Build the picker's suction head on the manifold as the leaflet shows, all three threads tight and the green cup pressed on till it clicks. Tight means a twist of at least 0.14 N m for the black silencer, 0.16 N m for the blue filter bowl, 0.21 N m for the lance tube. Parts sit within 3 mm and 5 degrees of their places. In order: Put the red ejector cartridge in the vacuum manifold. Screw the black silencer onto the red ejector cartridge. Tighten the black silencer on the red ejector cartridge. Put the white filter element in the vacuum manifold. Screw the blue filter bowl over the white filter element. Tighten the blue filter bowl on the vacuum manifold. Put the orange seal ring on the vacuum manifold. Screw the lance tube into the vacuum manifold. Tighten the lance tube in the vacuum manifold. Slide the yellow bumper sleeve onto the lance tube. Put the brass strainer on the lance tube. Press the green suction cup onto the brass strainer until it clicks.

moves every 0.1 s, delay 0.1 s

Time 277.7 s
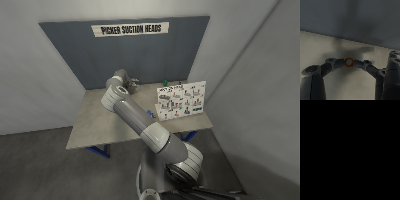C551 R445683443498589546595487529021t500475658i530616664m500519660r470611668e464583323 E493552

R523486454494478499500t500504498i500497502m500494497r500494503
R523488452494478499500i500497502r500494503
R525489450495476500500i500494504r500495503
R527490447496474501500t500504499i500494504r500497502
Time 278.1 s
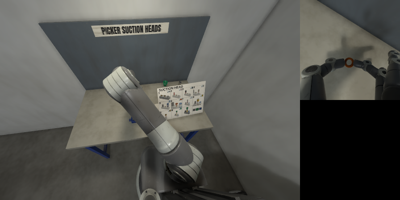C551 R454677423486592537580488559021t500475658i530613666m500519660r470604671e479557317 E493552

R528491446497473502500
R527493446497473502500i500496503r500498501
R526495448498474503500
R526497449499475504500
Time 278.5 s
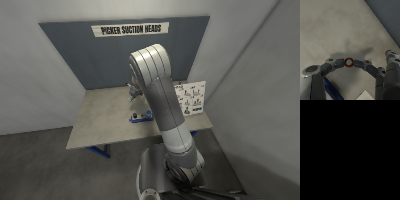C551 R465674399472592526550491586021t500475658i530608670m500519660r470601673e504539315 E493552

R526499450500475505500i500502499e541485491
R525502451501476505500
R522506456501479505500i500504497
R520511463501482505500
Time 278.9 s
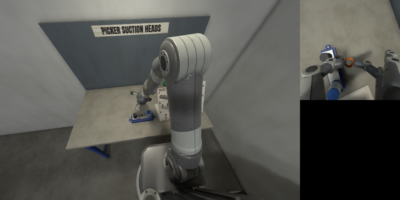C551 R476673376458590515515490598021t500475659i530608670m500519660r470600673e523531310 E493552

R516516471501486505500
R511518480501490504500i500498501
R506518490500495502500
R502515496499498501500i500496502
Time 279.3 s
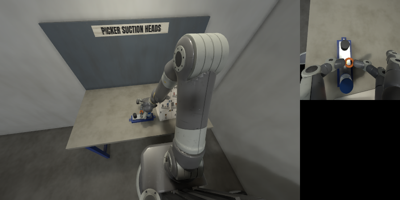C551 R483679363450586508493487599021t500475659i530609669m500519660r470600673e532532313 E493552

R500509499i500496502
R500503500
Ri500496502
R500500500
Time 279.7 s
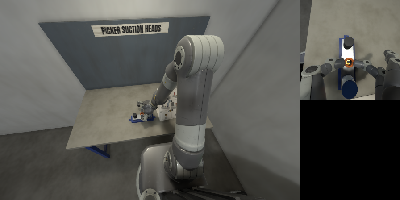C551 R483683361449586506491488599021t500475659i530605671m500519660r470600673e533534317 E493552

Ri500496502
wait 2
R500501499
R500503499
R500505499
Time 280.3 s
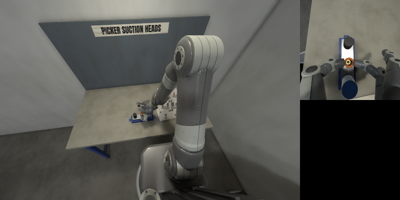C551 R483683361449586506492488599021t500475659i530600674m500519660r470600673e533534318 E493552

R500505500
R500506500
R501507500
R501509500
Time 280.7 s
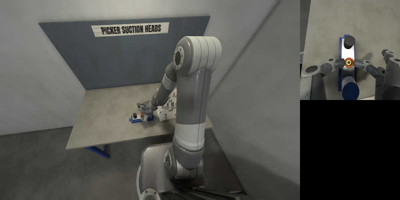C551 R483686361449586506492488599021t500475659i530600674m500519660r470600673e533536320 E493552

R500510500
R500508500
R500505500
hold
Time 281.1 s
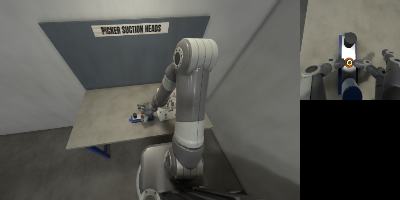C551 R483689361449586506492488599020t500475659i530600674m500519660r470600673e534538324 E493552

R500502500
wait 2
Rt500503499m500494498
Rt500496506i500504498m500501504r500504498
Rt500472519i500513492m500529519r500513493
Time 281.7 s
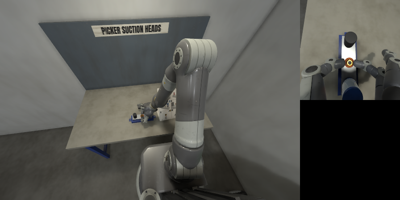C551 R483690361449586506492488599021t500475658i530600674m500519660r470600673e534539324 E493552

Rt500446520i500518488m500551520r500519488
Rt500435515i500518487m500560512r500516489
Ri500513490m500541501
Ri500508494r500506494
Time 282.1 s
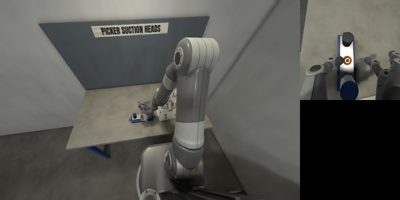C551 R484688363449586506492488599063t500470671i530614665m500556681r470616665e533537322 E493552

Rt500436497m500511497r500505496
R493520491t500433494
R498501501500500500500t500429489m500502499
Rt500481492m500496500r500504496
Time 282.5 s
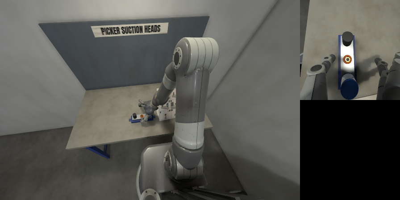C551 R484689361450586503491491599142t500423682i530625657m500589678r470621660e532538324 E493552

Rt500503500m500496500
R501500500t500511503
Rt500509502r500504496
Rr500503497
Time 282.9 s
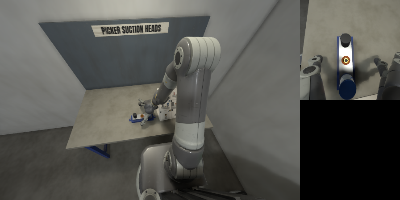C551 R485685364449586505494491599152t500408675i530625657m500585679r470622660e534536321 E493552

R501497500t500505500m500496499
R500488501t500512500m500489500
R501476502500499499500m500489500
R505465504500498498500t500509500m500488500
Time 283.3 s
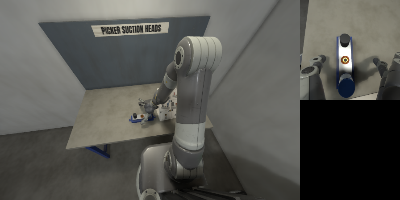C551 R485683364449586505494490599140t500416676i530625657m500580678r470621661e533535318 E493552

R509457508501496497500t500506500m500489500
R514452513501493495500t500506500m500489500
R518448517501491493500t500506500m500488500
R522447521501491492500t500508500m500488500
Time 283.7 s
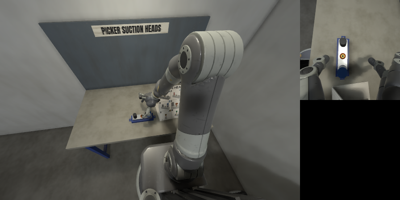C551 R488665368452588504488489599116t500426676i530625657m500565678r470620661e532527303 E493552

R524449523501490492500t500508500m500488500
R527451525501488492500t500509500m500488500
R530454528501488492500t500509500m500488500
R532457530500488492500t500509500m500488500
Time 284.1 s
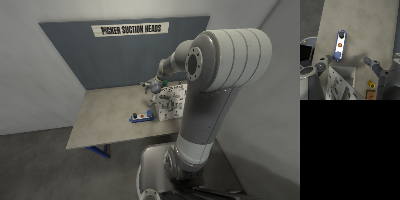C551 R499642377463593500471488595093t500435676i530625657m500551678r470620661e534524295 E493552

R534461531500487492500t500510500m500488500
R537466534500487492500t500510500m500490500
R540472537500487492500t500509500m500495500
R541479539500486493500t500511500m500496500
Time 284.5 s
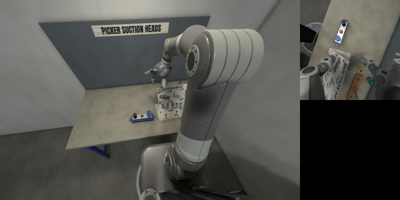C551 R514624390474596495453492588069t500445676i530625657m500537678r470620661e535526300 E493552

R542485541501486493500t500511500m500498500
R543493543501486494500t500512500
R543500543501486494500t500501499m500498499
R544507543501487494500t500503499i500498502m500493499r500502498
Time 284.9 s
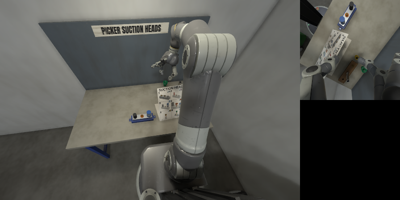C551 R530617406484598493437496577055t500455676i530625657m500534678r470620661e537533316 E493552

R543512542502487495500t500505500i500500499m500501500r500504496
R543517541502487496500t500504500i500499500m500498500r500504496
R543523539502488497500t500506499i500497502m500495499r500501499
R542529536503489497500t500501500i500503497m500501500r500505495
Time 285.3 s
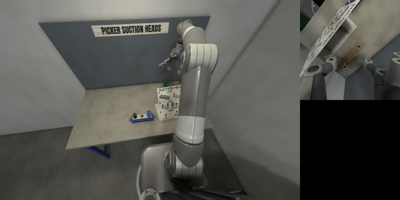C551 R552621426494599492421500561047t500461676i530621660m500531678r470620661e543547335 E493552

R540533533503489498500t500502500i500503497m500504501r500503497
R538536529503490498500i500504497m500505501r500506494
R536540526503491498500
R531539520503493499500
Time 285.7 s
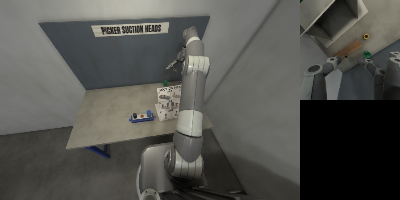C551 R567632439497600493413501549045t500463676i530618663m500532678r470618663e551565349 E493552

R525537514503495500500i500505496
R518533510503496500500i500505496
R512529507
R506523504
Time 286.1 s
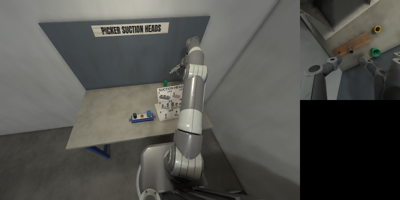C551 R580650447498600496408500540046t500464676i530623659m500533678r470619662e557578354 E493552

R502516502501499499500i500502498
R501509500
hold
R500501500
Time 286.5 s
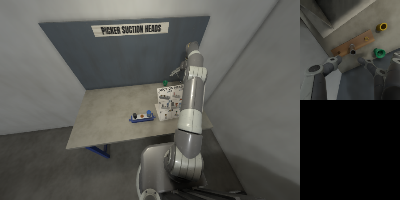C551 R582658449499600497408500539046t500464676i530623659m500533678r470619662e558581355 E493552

hold
hold
hold
R496505499501499500500
R492511499502498500500
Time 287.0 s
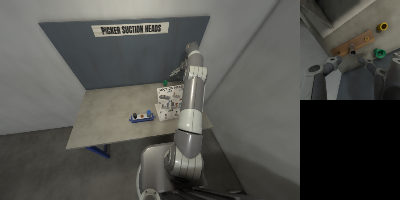C551 R582658449499600498408500539046t500464676i530623659m500533678r470619662e558580355 E493552

R491515499
R492518499501499500500
R496519499501499500500
R499516499
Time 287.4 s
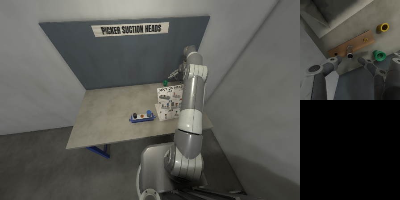C551 R579665448499600499407500537046t500464676i530623659m500533678r470619662e557578354 E493552

R500512500
R500510501
R500506500
R500502499
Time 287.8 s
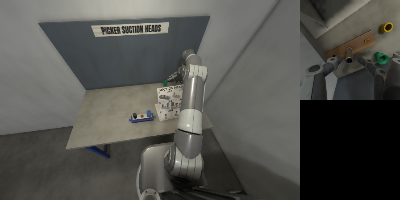C551 R578671448499600500407500536046t500464676i530623659m500533678r470619662e557579354 E493552

R500500500
hold
hold
hold
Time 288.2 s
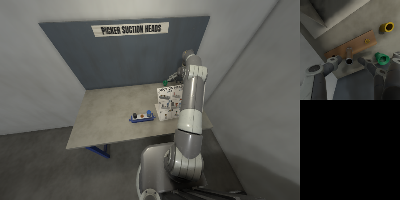C551 R578671448499600500407499536046t500464676i530623659m500533678r470619662e557579354 E493552

Rt500504500i500502498m500495500
Rt500505500
R500500499t500505500m500495500
Rt500505500m500495500
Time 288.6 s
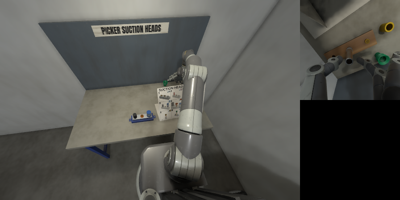C551 R578671448499600500407499536039t500467676i530622659m500529678r470619662e557579354 E493552

Rt500505500m500495500
Rt500505500m500495500
Rt500505500m500495500
Rt500505500m500495500
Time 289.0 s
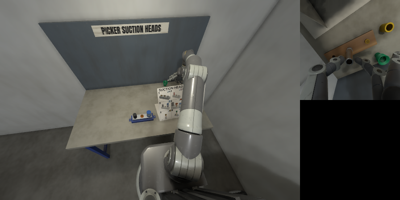C551 R578671448499600500407499536028t500473676i530622659m500524678r470619662e557579354 E493552

Rt500505500m500495500
Rt500505500m500495500
Rt500501500m500497499
R500497500t500504499i500501499m500492497r500504497
R500495500t500507497i500497503m500486494r500499500
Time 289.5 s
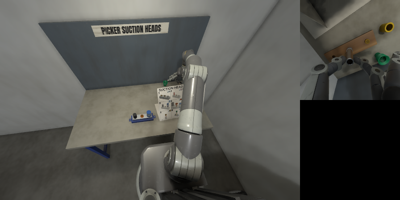C551 R578671448499600500407499536020t500476676i530622659m500520679r470619662e557579354 E493552

R500491500t500509496i500493506m500485494r500495504
R500489500t500510496i500491507m500485494r500492506
R500487500i500491506m500485495r500492506
R500487500i500493505r500492505
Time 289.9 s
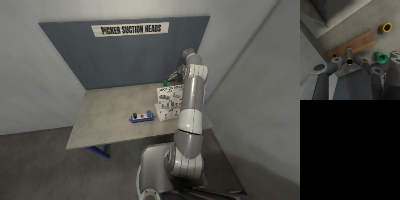C551 R578668448499600500407499536018t500477675i530616665m500519678r470616665e557578354 E493552

R500489500i500494504r500492505
R500492500i500492505r500492505
R500495500i500495503r500492505
hold
